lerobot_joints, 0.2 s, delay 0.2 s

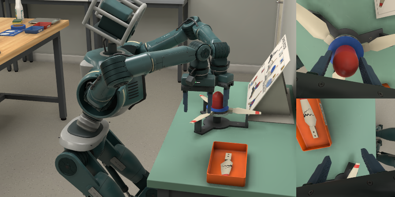R joints 144 47 -124 103 -55 91 132, 413 -241 160, 0 0 -100, -100 -6 0, 70. L joints 121 9 -107 81 -59 84 126, 461 -6 98, 1 -1 -100, 87 -49 1, 62. Torso joints 258. Base. Camera 613 -1713 791, -23 90 -37, 97 24 -1
{"right_j1.pos": 143.8, "right_j2.pos": 46.9, "right_j3.pos": -124.3, "right_j4.pos": 102.7, "right_j5.pos": -54.9, "right_j6.pos": 91.5, "right_j7.pos": 131.9, "right_grip.pos": 63, "left_j1.pos": 120.6, "left_j2.pos": 9.3, "left_j3.pos": -107.4, "left_j4.pos": 81.0, "left_j5.pos": -58.5, "left_j6.pos": 83.8, "left_j7.pos": 126.4, "left_grip.pos": 56, "t1.pos": 258.1, "forward.pos": 0.0, "left.pos": 0.0, "turn_left.pos": 0.0}

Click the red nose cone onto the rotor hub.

{"right_j1.pos": 143.8, "right_j2.pos": 46.9, "right_j3.pos": -124.3, "right_j4.pos": 102.8, "right_j5.pos": -54.9, "right_j6.pos": 91.5, "right_j7.pos": 131.9, "right_grip.pos": 63, "left_j1.pos": 121.8, "left_j2.pos": 9.2, "left_j3.pos": -106.5, "left_j4.pos": 79.7, "left_j5.pos": -57.4, "left_j6.pos": 85.9, "left_j7.pos": 125.8, "left_grip.pos": 57, "t1.pos": 258.0, "forward.pos": -0.2, "left.pos": 0.1, "turn_left.pos": 0.0}
